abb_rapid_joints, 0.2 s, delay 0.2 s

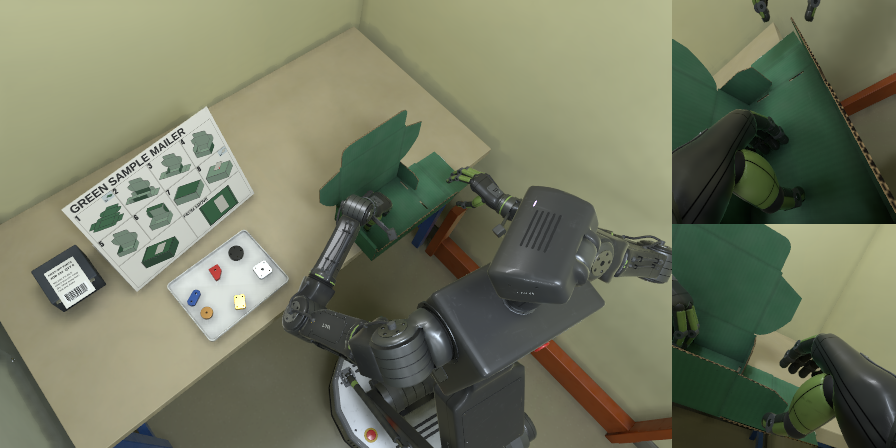R joints -37 57 -2 129 -35 -17 93, 379 -261 81, 55 30 -78, 81 6 59, 60, tips 15 9 124, 21 84 125, 4 84 126, -13 85 121, -27 87 109. L joints 36 19 -54 98 48 -68 -14, 426 -28 18, 1 0 -100, -36 93 -1, 57, tips 15 -11 125, 21 -83 126, 4 -84 126, -12 -84 121, -28 -86 109. Torso joints 438. Base. Camera -32 475 1280, 35 -28 -89, -48 -87 8
T_ROB_R: MoveAbsJ [-37.2,56.9,-1.9,128.8,-34.9,-16.5,93.0], vmax, fine, tool0;
T_ROB_R: g_MoveTo 60.4;
T_ROB_R: Set_thumb [14.7,8.7,124.4];
T_ROB_R: Set_index [20.9,84.0,125.4];
T_ROB_R: Set_middle [3.9,84.1,125.5];
T_ROB_R: Set_ring [-12.6,85.1,121.1];
T_ROB_R: Set_little [-27.2,87.2,109.5];
T_ROB_L: MoveAbsJ [35.6,18.8,-53.6,98.1,48.4,-67.6,-14.3], vmax, fine, tool0;
T_ROB_L: g_MoveTo 57.4;
T_ROB_L: Set_thumb [14.6,-11.1,124.7];
T_ROB_L: Set_index [21.1,-83.3,125.8];
T_ROB_L: Set_middle [3.7,-83.6,125.6];
T_ROB_L: Set_ring [-12.4,-83.7,121.5];
T_ROB_L: Set_little [-27.9,-86.2,109.2];
Set_torso [438.3];
Set_base [0.0,0.0,0.0];

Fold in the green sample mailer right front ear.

T_ROB_R: MoveAbsJ [-13.8,63.3,-20.1,121.7,-26.9,-15.2,91.9], vmax, fine, tool0;
T_ROB_R: Set_thumb [14.8,8.8,124.4];
T_ROB_R: Set_index [20.8,83.7,125.3];
T_ROB_R: Set_middle [3.9,83.9,125.5];
T_ROB_R: Set_ring [-12.7,85.2,121.2];
T_ROB_R: Set_little [-27.1,87.2,109.5];
T_ROB_L: MoveAbsJ [34.5,19.4,-54.0,97.0,48.4,-66.3,-15.7], vmax, fine, tool0;
T_ROB_L: g_MoveTo 64.8;
T_ROB_L: Set_thumb [13.2,-4.7,124.2];
T_ROB_L: Set_index [21.0,-82.5,125.5];
T_ROB_L: Set_middle [3.8,-84.3,126.0];
T_ROB_L: Set_ring [-12.3,-83.6,121.5];
